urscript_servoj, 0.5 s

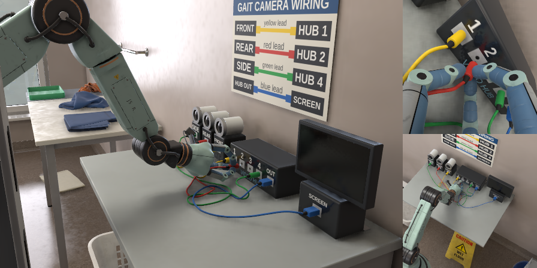R joints -1 41 107 -1 -42 66, 694 23 40, 92 4 -38, 19 -91 38, 9, tips 0 -15 146, 10 6 145, -9 6 145. Torso joints 287. Base. Camera 166 -791 427, 45 84 -29, 88 -47 0
servoj([-0.0261, 0.7171, 1.8649, -0.0203, -0.7415, 1.1570])
rq_move(239)
set_thumb([0.000, -0.015, 0.146])
set_index([0.010, 0.006, 0.145])
set_middle([-0.009, 0.006, 0.145])
set_torso([0.287])
set_base([0.000, 0.000, 0.0000])

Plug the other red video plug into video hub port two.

servoj([-0.0181, 0.7327, 1.8678, -0.0657, -0.8012, 1.1686])
rq_move(255)
set_thumb([0.000, -0.007, 0.143])
set_index([0.001, 0.001, 0.140])
set_middle([-0.001, 0.000, 0.141])
set_base([0.000, 0.000, -0.0002])
